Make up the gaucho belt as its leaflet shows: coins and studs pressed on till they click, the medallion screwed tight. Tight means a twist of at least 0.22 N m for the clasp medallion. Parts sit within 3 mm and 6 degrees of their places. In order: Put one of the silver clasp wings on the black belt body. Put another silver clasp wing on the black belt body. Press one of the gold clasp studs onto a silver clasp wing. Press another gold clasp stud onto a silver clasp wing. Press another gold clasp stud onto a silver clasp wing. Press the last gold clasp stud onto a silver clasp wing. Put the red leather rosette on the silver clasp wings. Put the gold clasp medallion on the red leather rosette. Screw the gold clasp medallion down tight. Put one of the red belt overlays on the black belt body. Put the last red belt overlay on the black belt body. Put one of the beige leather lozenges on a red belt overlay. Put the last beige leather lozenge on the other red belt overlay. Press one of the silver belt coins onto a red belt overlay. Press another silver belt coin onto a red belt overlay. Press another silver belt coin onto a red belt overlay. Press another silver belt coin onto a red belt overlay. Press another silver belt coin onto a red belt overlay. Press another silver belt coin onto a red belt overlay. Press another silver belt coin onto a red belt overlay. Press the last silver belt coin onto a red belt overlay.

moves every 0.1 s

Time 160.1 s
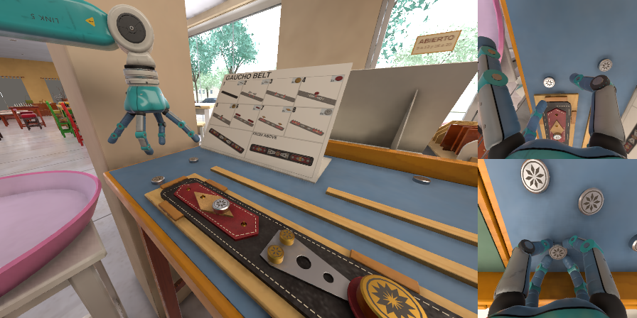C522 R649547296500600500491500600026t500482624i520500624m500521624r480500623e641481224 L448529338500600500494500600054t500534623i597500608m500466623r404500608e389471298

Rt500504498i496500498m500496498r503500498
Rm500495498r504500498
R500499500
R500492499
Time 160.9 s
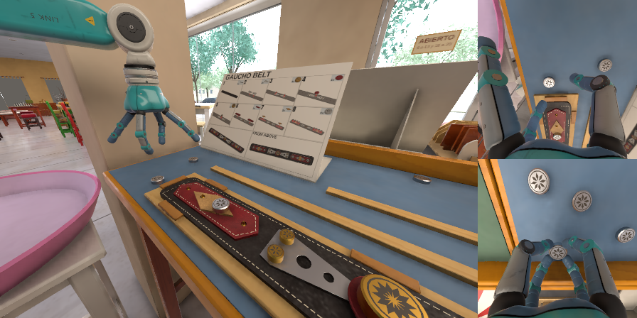C522 R648539296500600500491500600025t500482624i519500623m500521623r480500623e642476224 L448529338500600500494500600054t500534623i597500608m500466623r404500608e389471298

R477484500500492500500
R464492500500489500500
R453496500500486500500
R447498500500484500500
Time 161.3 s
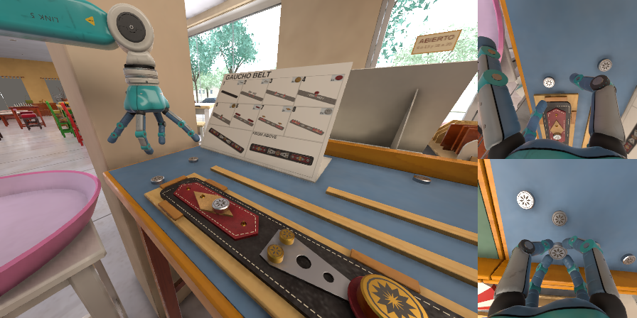C522 R633534296500600500475500597025t500482624i519500623m500521623r480500623e642475224 L448528338500600500494500600054t500534623i597500608m500466623r404500608e389471298

R446498499500483500500
R446498499500483500500
R446498499500483501500
R446499498500483501500e493504520
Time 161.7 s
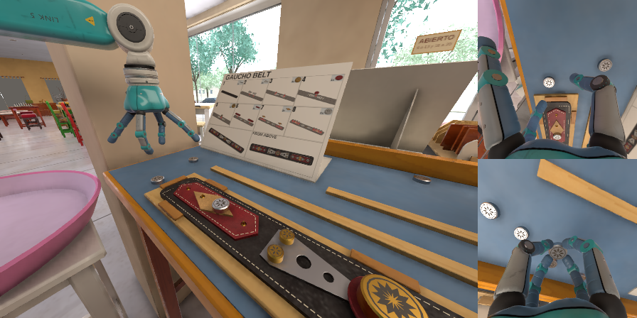C522 R613534296501600500454500589025t500482624i519500623m500521623r480500623e640478230 L448529338500600500494500600054t500534623i597500608m500466623r404500608e389471298

R446500497500483500500
R444499497500483500500
R444499497500483501500
R444498498500483501500
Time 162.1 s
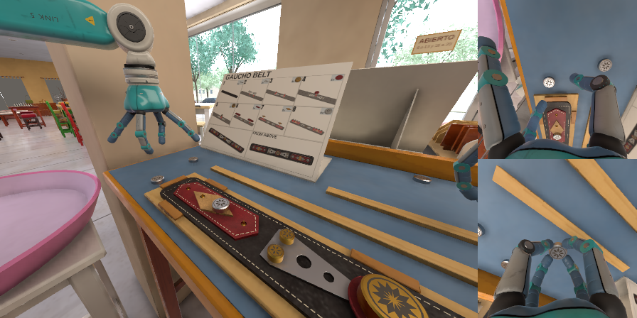C522 R589535295500600500433500575025t500482624i519500623m500521623r480500623e635481241 L448528338500600500494500600054t500534623i597500608m500466623r404500608e389471298

R444498500500483500500
R444497501500484500500
R443498500500484500500
R444498499500483500500
